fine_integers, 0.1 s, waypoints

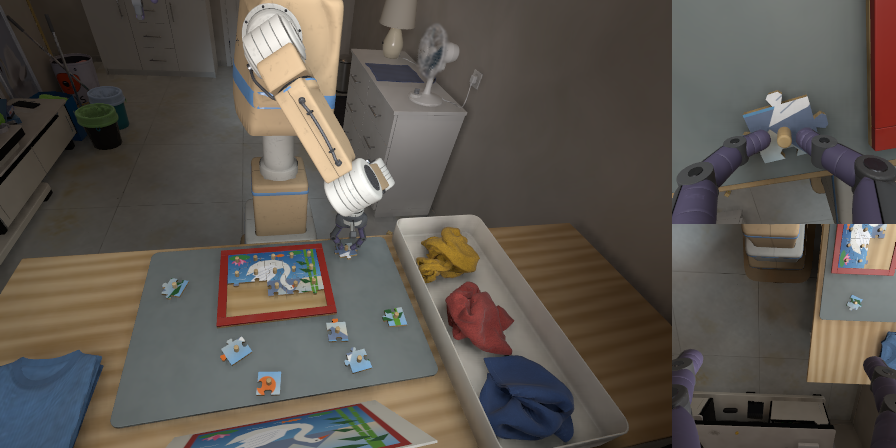R 278 54 616, 0 0 -100, 0 100 0, 126, tips 0 -74 146, 0 74 147. L -190 268 36, 0 -1 -100, 99 -15 0, 20, tips 0 18 146, 0 -19 146. Base. Camera 59 970 805, -21 -71 -68, -98 19 10
27801,5368,61585,2,-31404,37,12610,0,-7438,14612,0,7363,14674,-18992,26779,3635,23765,20492,-57,1986,0,1791,14595,0,-1855,14639,0,0,0

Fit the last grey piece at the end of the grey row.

27855,5364,61578,1,-31407,21,12610,0,-7436,14613,0,7360,14675,-19087,26862,3595,23762,20493,-57,1396,0,1412,14598,0,-1475,14641,1,25,-7
